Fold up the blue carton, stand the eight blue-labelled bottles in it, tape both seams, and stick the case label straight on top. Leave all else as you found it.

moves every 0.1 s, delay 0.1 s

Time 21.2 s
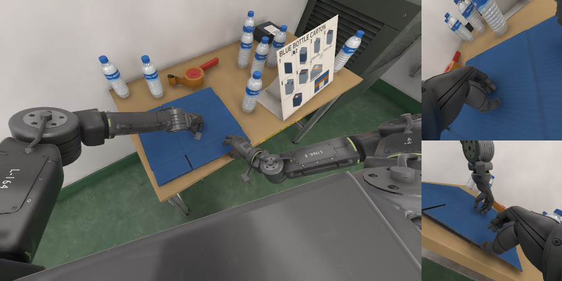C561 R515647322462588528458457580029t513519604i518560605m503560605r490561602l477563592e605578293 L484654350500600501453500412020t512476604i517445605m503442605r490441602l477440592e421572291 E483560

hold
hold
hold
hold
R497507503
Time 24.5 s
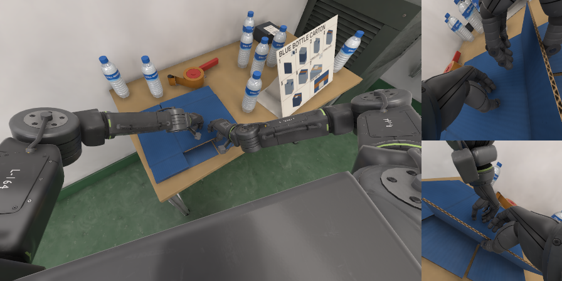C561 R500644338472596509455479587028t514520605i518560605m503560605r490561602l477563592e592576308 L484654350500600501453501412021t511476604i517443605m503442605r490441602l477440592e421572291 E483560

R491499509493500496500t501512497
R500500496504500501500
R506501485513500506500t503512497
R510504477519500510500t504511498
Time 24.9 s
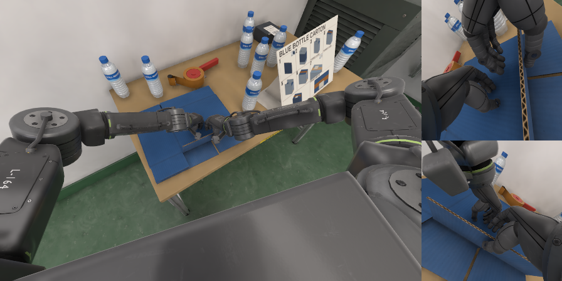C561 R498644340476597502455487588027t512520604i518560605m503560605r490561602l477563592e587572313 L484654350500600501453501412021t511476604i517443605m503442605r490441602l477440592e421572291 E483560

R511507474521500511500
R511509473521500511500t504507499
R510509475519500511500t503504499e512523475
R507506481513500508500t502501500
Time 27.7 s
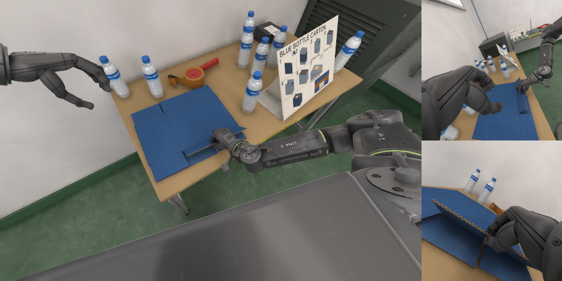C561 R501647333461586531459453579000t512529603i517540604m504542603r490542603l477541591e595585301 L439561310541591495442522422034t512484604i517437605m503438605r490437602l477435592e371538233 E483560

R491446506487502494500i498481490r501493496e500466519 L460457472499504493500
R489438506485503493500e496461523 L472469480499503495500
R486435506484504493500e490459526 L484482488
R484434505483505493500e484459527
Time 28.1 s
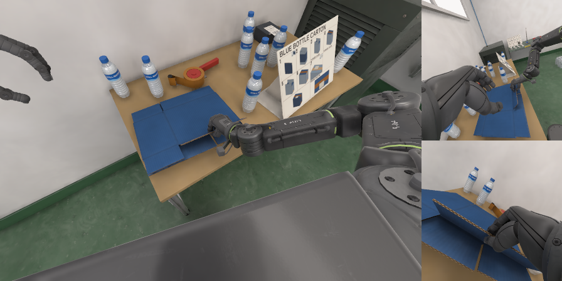C561 R498630335467592520459467585000t512529603i517539605m504541604r490541602l477540591e595576306 L427548301547588493441526424034t512484604i517437605m503438605r490437602l477435592e370541221 E483560

R482434504483505493500e477458528
R480435503481508494500 Le501496501
R477437501480511494500r500495497
R476440499480515496500e461456526
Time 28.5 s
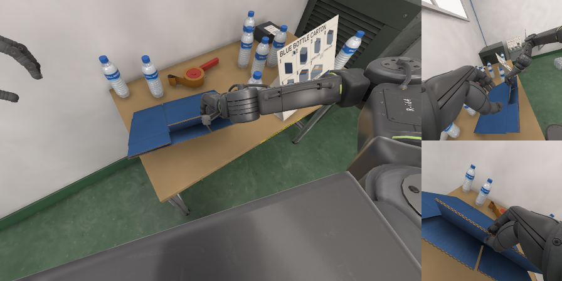C561 R492609336474597503464488593000t513529603i517540605m504541604r490540602l477540591e589562315 L426547300548587492441526424034t512484604i517437605m503438605r490437602l477435592e370540220 E483560

R475445497480518497500e457449523 Le500499500
R477451495481521498500e459445517
R481457494482523499500e464445510 L501499499
R487464492484524501500e472452504
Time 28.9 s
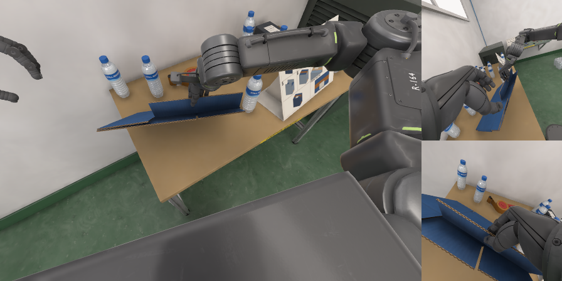C561 R484592335476596486484510598000t513529603i517540605m504541603r489540601l477540591e577547322 L426547300548587492441526424034t512484604i517437605m503438605r490437602l477435592e370540220 E483560

R494471492486525502500t504530484i498480488r502496498e480454498
R499477491487526503500e487459495
R503481491488527504500e491462492
R505483492489527505500e496463489 L508501505
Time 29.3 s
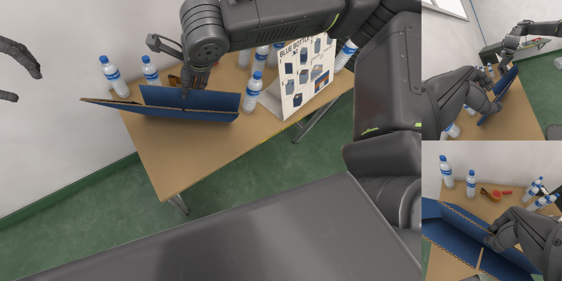C561 R482582332468592478512527596000t513530603i517540605m504541603r490540601l477540591e569532323 L426547300548587492441526424034t512484604i517437605m503438605r490437602l477435592e371540220 E483560

R508485494490527506500r500497499e499465487 L518503515
R511488497491527506500e503467485 L532505528
R515490500492527506500e506470484 L543507538
R521492507491525507500e514477483 L551508544
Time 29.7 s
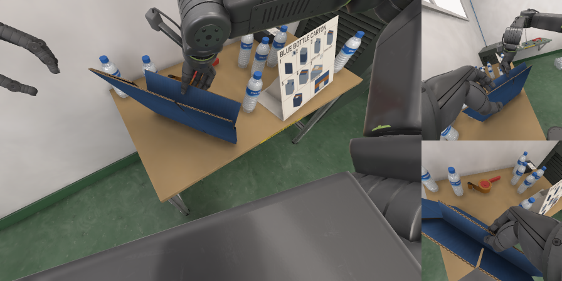C561 R484578330456587480538539584000t513530603i517540605m504541603r490540602l477540591e569520319 L432548306548587492440526424034t512484604i517437605m503438605r490437602l477435592e371538225 E483560

R527493518490521508500e525491486 L554508547
R531494527489515509500e532506490 L555509548
R531497531490509508500e533515493 L556509548
R525498527493504506500 L555509548
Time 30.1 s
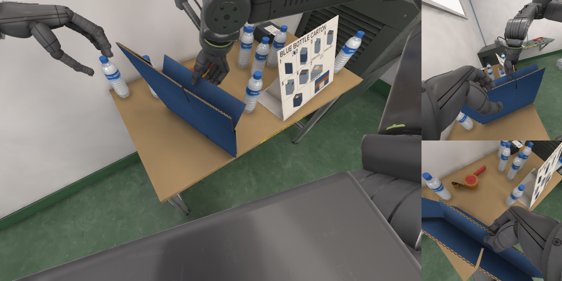C561 R491575336444581482552551569000t513530603i517540605m504541603r490540602l477540591e576515314 L449551322548588491440525424034t512484604i517437605m503438605r490437602l477435592e375532243 E483560

R516500516 L554509547
R507500507 L549508544e534494553
Rt503529485i498479487m500494496r501497499 L543507537e533495545
R500500499500500500500 L531505527e526496532
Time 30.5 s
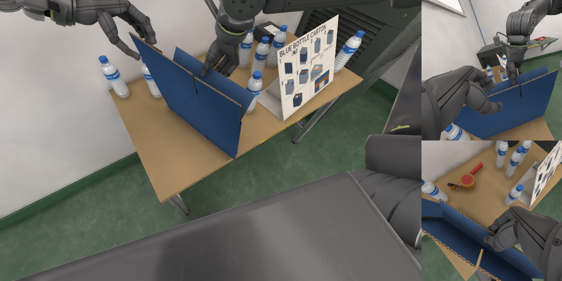C561 R496575342440577479551557565000t513530603i517540605m504540603r490540602l477540591e582519312 L465554337548588491440525424034t512484604i517437605m503438605r490437602l477435592e385529262 E483560

L518503515
L508501506
hold
hold
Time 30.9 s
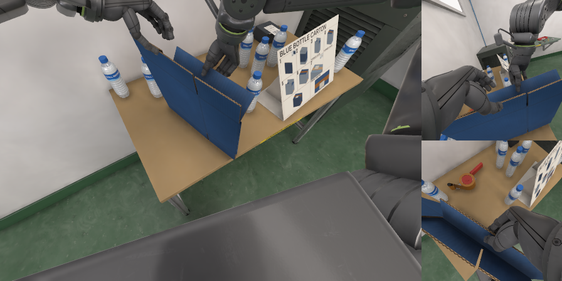C561 R496575342440577479551557565000t513530603i517540605m503540603r490539602l477540591e582519312 L472555342548588492440525424034t512484604i517437605m503438605r490437602l477435592e391527269 E483560

hold
L501508503497504503500
L503517507494508506500
L504525509492510507500
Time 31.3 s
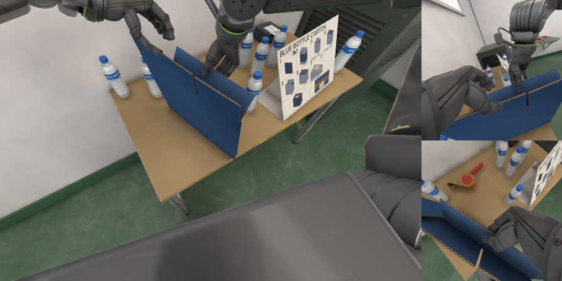C561 R496575342440577479551557565000t513530603i517540605m503540603r490539602l477540591e582519313 L472556343546588490439524425034t512484604i517437605m503438605r490437602l477435592e392528270 E483560

L505528508493509506500
L504527505495506504500
L503526503
L502525502e504509506
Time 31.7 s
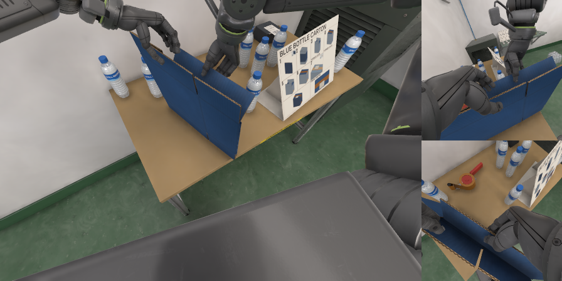C561 R496575342440577479551557565000t513530603i517540605m503540603r490539602l477540591e582519312 L473565345539590479430514429034t512484604i517437605m503438605r490437602l477435592e397532277 E483560

L502523501e503509505
L501516500
hold
hold
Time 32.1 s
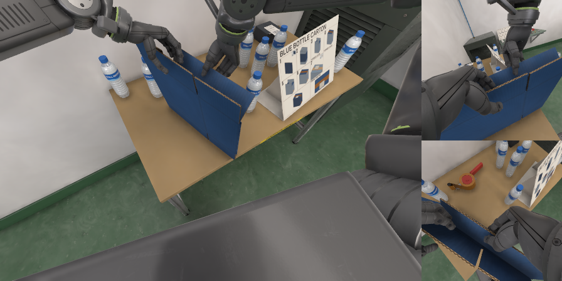C561 R496575342440577479551557565000t513530603i517540605m503540603r490539602l477540591e582519312 L474572346539590478430513430034t512484604i517437605m503438605r490437602l477435592e398535279 E483560

Rt502529486i498478487m501495497r500498499
hold
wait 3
Le499512502
Le498524503
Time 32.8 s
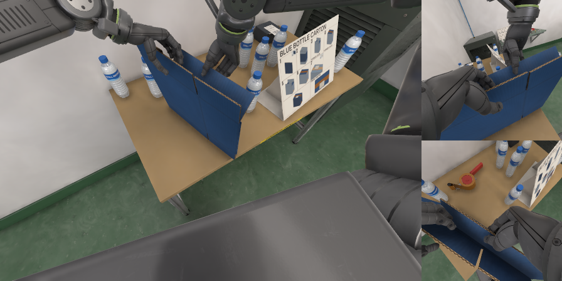C561 R496575342440577479551557565000t513530603i517540605m503540603r490539602l477540591e582519312 L474573346539590478430513430034t512484604i517437605m503438605r490437602l477435592e398535279 E483560

Le498534504
L500500499e501539506
Re499500501 Le503540505
Lt500495500i500505500m500504500r500505500l500505500e504533504
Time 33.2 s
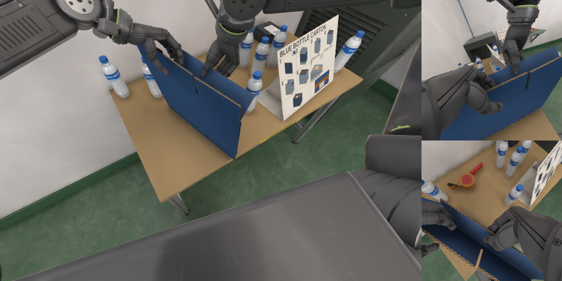C561 R496575342440577479551557565000t513530603i517540605m503540603r490540602l477540591e582519312 L474573346538590478430513430034t512484604i517437605m503438605r490437602l477435592e397544280 E483560

L500501499
Rt501528485i498477486 Li500505500m500504500r500505500l500505500
L500499499t500497500i500505500m500504500r500505500l500505500
Lt500497500i500505500m500504500r500505500l500505500
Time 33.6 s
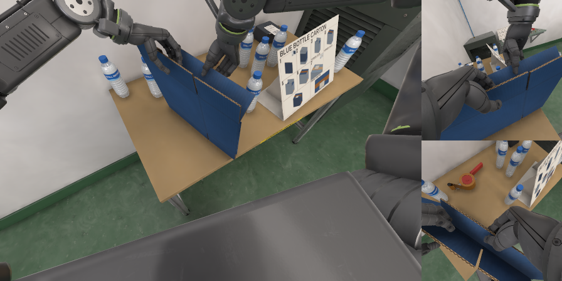C561 R496575342440577479551557565000t513530603i517540605m503540603r490540602l477540591e582519312 L474573346539590478430513430024t512480604i517443605m503442605r490443602l477441592e398552280 E483560

Lt500497500i500505500m500504500r500505500l500505500
Lt500496500i500505500m500504500r500505500l500505500
Li500505500m500504500r500505500l500505500
Lt500496500i500505500m500504500r500506500l500505500
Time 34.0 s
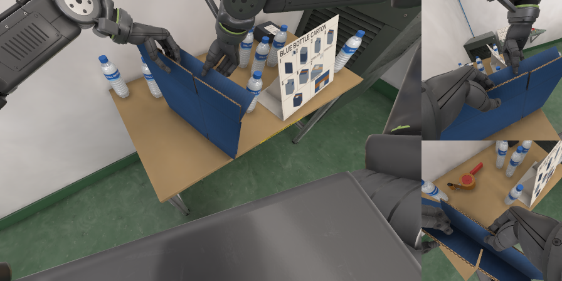C561 R496575342440577479551557565000t513530603i517540605m503540603r490540602l477540591e582519312 L474573346539590478430513430015t513476604i517449605m503447605r490449602l476447592e398552281 E483560

Lt500496500i500506500m500505500r500506500l500505500
Lt500496500i500506500m500505500r500506500l500505500
Lt500496500i500506499m500505500l501505500
Lt500496500i500503499m500505500
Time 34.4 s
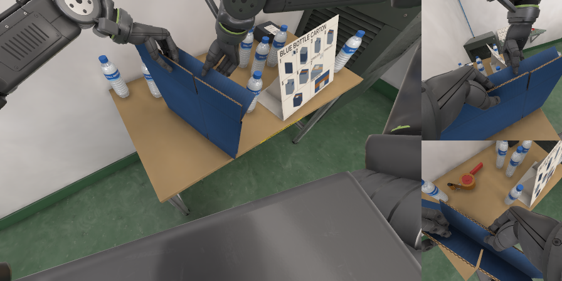C561 R496575342440577479551557565000t513530603i517540605m503540603r490540602l477540591e582519312 L474573346539590478430513430004t513471604i517455606m503453605r489456603l476454592e398552281 E483560

Lt500496500i500501499m500504500
Lt501488495i499508497m500502498r500504499l500504500
Lt503475487i499515493m500505496
R500500502499499501500i497476485r500499500 L497498494502497499500t505466479i498521489m501508494r501506497
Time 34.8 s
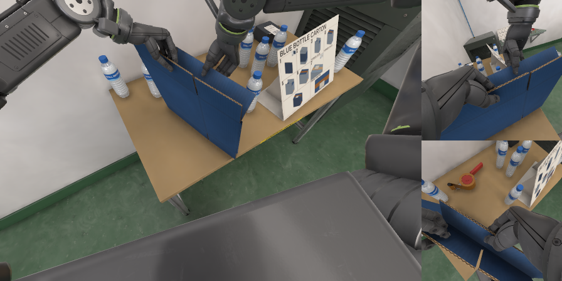C561 R496575342440577479551557565000t513530603i517540605m503540603r490540602l477540591e582519312 L474573346539590478430513430000t513469604i517457605m503456605r489457603l477458592e398552281 E483560

R501500506498498502500 L491496484506491496500t505467481m501508496r502507497l501502499
R501501514497497503500 L487495473508487494500i499521489l502503499
R501501523497495502500i497478486r501497499 L487495463508485493500l501502499
R501501533498494502500 L490496457506486494500i498522488
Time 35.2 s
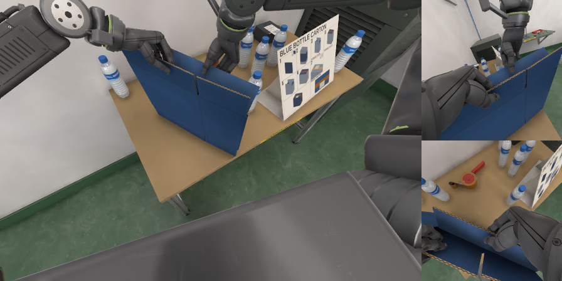C561 R496575344439575475548560565000t511528603i517538604m503540603r489541603l477542592e582520312 L471572341544589488438520424000t514467603i518456606m504458604r490460602l477459592e392553275 E483560

R500501540499493501500t503531484i498482488m501496498l500497499 L496498455503488496500t502469481i498524487r500503498
R495502543500493501500 L504500457501491498500
R489502544500494500500t506536482i498486491m501500500r500499500e471507516 L512500459500492499500
R482502541t509540481i499488493m500498499r501497498l497498500e465504516 L519500462i498525486r500500501
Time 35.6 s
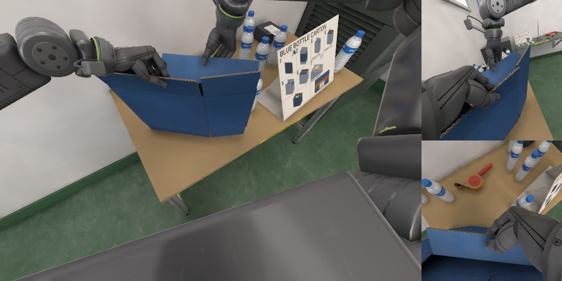C561 R495576357441574468541562567000t507523604i517534602m504537602r490538602l478541592e579524316 L471572329548588498449526418000t515466603i517455606m504458604r490462601l477460591e382552263 E483560

R473501535502501500500t509537481r501496497e459501515 L527501465499500500500
R467500527502507500500t509537482m500497498l499497499 L534500471499507500500
R462500519502514499500t510537482r500497498l500496499 L540500479499513500500t501470482i498526486r500502499
R460499510501519499500 L542500487500518500500m500505497r501503498
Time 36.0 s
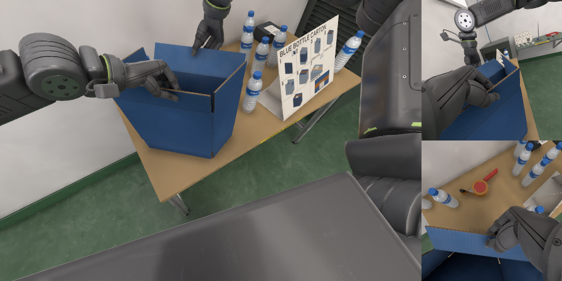C561 R486577368441574468541562567000t507524604i517534602m504537602r490538601l477542593e567525321 L480572319548587498449526418000t515466603i518455606m504458604r490462602l478461591e382551262 E483560

R462500502501523500500t512537481i499489493 L541500494500522500500
R467500496501525500500t513537482i499490494l499495498 L535500500500523500500
R473501493501525500500i499491495l498495498 L529500504500523500500
R480501493501521499500t514538481i499492495l497495498 L521500504500519500500t499470482i498526486m499503499
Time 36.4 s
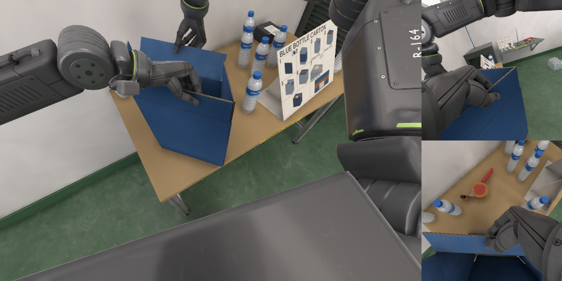C561 R475576369435574482555562557000t506523604i517532601m504537601r489539602l478543593e555524323 L492572317546588486431525432000t516466603i517455606m505459603r491465600l478461591e389552272 E483560

R488501495501515499500l496495498
R497502499500505499500t515538481i499493496 L502500499500502499500
R506503502500494500500t518539481i500496498l495495498e503503501 L493500495500491499500t498469481m500500499r500499500
R513503505501486500500e510506502 L486500493500482499500
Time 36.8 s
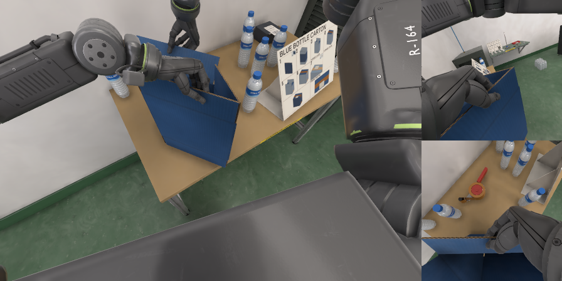C561 R472576369434574488560562551000t505523604i517531601m504536601r489539602l477544593e552522323 L494572318544588481424525440000t516467603i517455606m503461603r491465600l478461591e394554277 E483560

R519501507501481499500t518539479i499494496m500499499e514507501 L481500492501477500500
R519498504503478498500t516537481i499490494m500497498l495496499 L480499494500475500500t497470483m500502500
R516495501505477496500t514535482i499487493m500495497r502494497 L482499497500475500500
R510492499508477495500t513533482m499493496l497496499 L484498501500476500500
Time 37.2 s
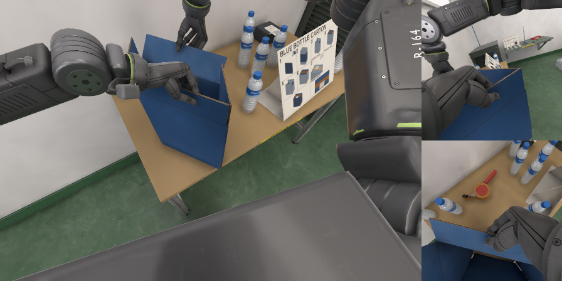C561 R477576370438575475547560564000t510528603i518537604m505539602r489540602l475543592e556524323 L488572316548588493442526423000t515466603i518455606m503458604r491462601l478461591e387550270 E483560

R505490496510477494500m498492495 L486497504500477500500t498471483m501505498r500504498
R499489494512478494500i498485491l499496499 L489496506500478500500e498497498
R494490491515480494500 L493497507500480500500m501505497r501507496e504496504
R490491489517482495500 L497498509500481500500
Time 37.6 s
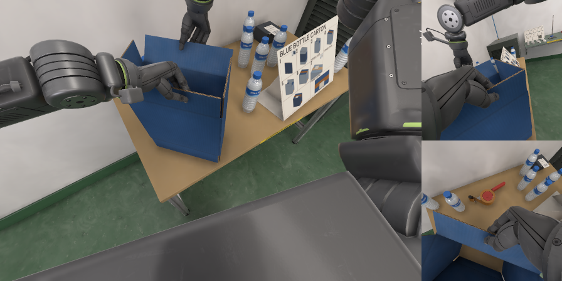C561 R479574369450581470532549581000t512528603i517538604m505539602r490539602l475542592e558523322 L484572318548588506464525410000t514466603i518456606m504457605r489460602l477460591e385549266 E483560

R487492487519483495500 L500498509501482500500
R486493486519483495500m500493495l500497499 L502499510501482500500
R486494485519484496500e496487495 L502499510501483500500
R488498484520486496500 L502502509500485500500t498470483i497524487m500504498r502507496
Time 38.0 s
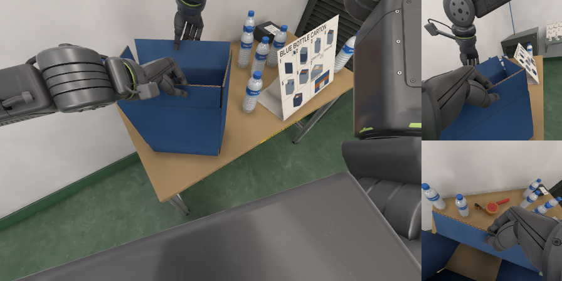C561 R475571366461590479516529594000t512528603i517538604m503539602r490540602l475542592e558520321 L484571322546588515483526405000t514467603i518456606m504458604r489461601l477460591e387549269 E483560

R490502482521489497500t511532483i498486492m501495497l501497499 L501505507500487500500e510497511
R494505483518493498500 L501506504501491500500
R497504487511496499500l502496498
hold
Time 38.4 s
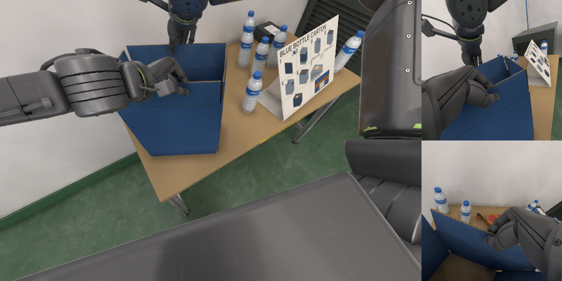C561 R472571362465594495504506600000t512528603i518538604m503539602r490540602l475542592e559516319 L484572324544587521496526403000t514467604i518457606m504458604r491461601l478461591e390548273 E483560

Lm499503499
R499504499
Rm501494497r501493496l503497499
Rt509525489i498490495m501496498r501495497l502498499 Lt499477489i498518491m500502499r501505497
R499505499t503509497i499496498m501498499r500498499l501499500 L500503502t498492497i499506498m500501500r500502499
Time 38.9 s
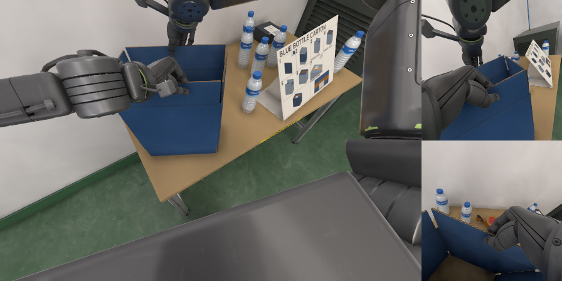C561 R472571361465594497502504600000t512528603i518537604m502539602r490540602l475541592e559515319 L484572325543587522496526404000t514467604i518457606m503458604r491461601l478461591e390548274 E483560

Rt500499500i500501500m500501500r500501500l500501500 L500504502t500501500i500499500m500499500r500499500l500499500
Rt500499500i500501500r500501500 Lt500501500m500498500
Rt501499500i500502500m500502500r500502500 Lt499501500i500498500m500497500r500498500l500497500
Rt501498500i500502500m500502500r500503500l500502500 Lt499501500i500497500m500497500r500497500l500497500
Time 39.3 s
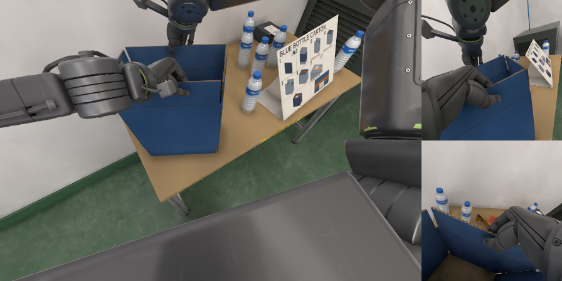C561 R472572361466594497503504600002t511526604i518540604m502541602r490542602l475542592e558515319 L484573325544587522497526404002t515471604i518456606m503457604r491460601l478460591e390548274 E483560

R501498498t501495500i500508500m499508501r500505500l499508500 L501498499t499504499i500493499m500493500r500493500l499493500
R501486498t500491500i501518500m500513501r499516500l501520499 L501486498t498510500i500488500m500488501r500485501l499487501
R501471498t500487501i500527500m500520502r499521501l503525498 L499471499499500501500t498517500i500484500m501487501r499482501l499480501
R503459497501498500500t500485501i499524500m501519502r499521500l502519500e505485491 L494459500497502504500t498520500i500483500m500484501r499481501l499481501
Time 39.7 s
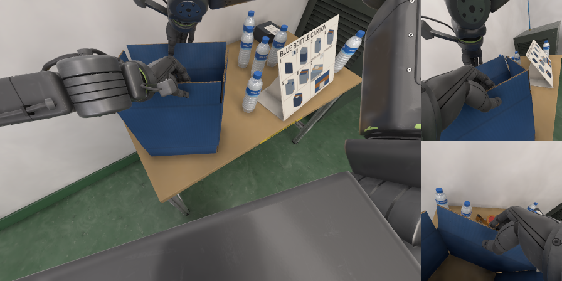C561 R472571361466594497503505600020t512519604i518553604m502552603r490553603l475557592e559515318 L484571325543587522497526404019t514478604i518446606m503447605r491448602l477449592e391548274 E483560

R506455495502495500500t500483501i499518501m501517502r500519499l500516499 L486456502495505508500t499518500i500483500m500485500r499482500l499480500
R513466492504490500500t500483500i500514501m501519501r501514500l500514498 L472466504490511516500t500516500i500483500m500483500r500481500l500484498
R519480490507485501500t501484499i500513501m500518500r501514499l500513496 L459479507486517522500t500515500i500483500m500480500r500484500l501486496
R528492487510479501500t501491499i500509500r500511499 L449490507483523525500t500509500r500488500l502492496
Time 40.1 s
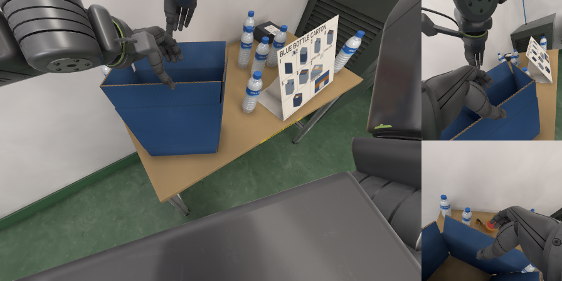C561 R474558359466594497497502600067t512498605i518579606m503577606r490577603l477580590e562510316 L478559326534593513487518402063t512501604i518423606m503426606r490424602l476424591e390538272 E483560

R536498484512473500500t500497500 L446495506482528523500i500495499r500492500e494480486
R543500480514468500500m500502500 L449497503484531517500l500495498e495481486
R547500477515464500500r500501500 L453498500486532510500l499495498e495484487
R549500476516462500500 L457498498490531504500e494491488
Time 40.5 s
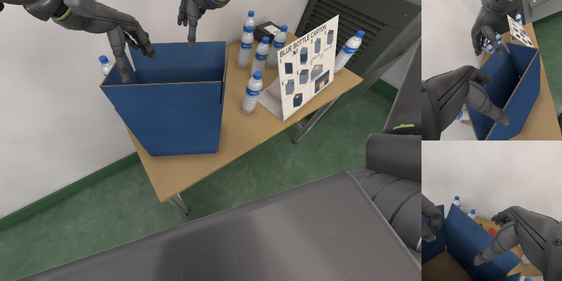C561 R486557354466594500466488593080t512493604i518585606m503586605r490586602l477585587e579515311 L459558327510599487457493410079t512507604i518418606m503415606r490414603l478418589e388531266 E483560

R549499476516461500500 L459498498494531499500e494495490
R549500477517461501500 L461499500498530495500e493500490
R549501477516461501500 L461500502503530490500e492504490
R548504478516462501500 L460504504509530486500e490513491
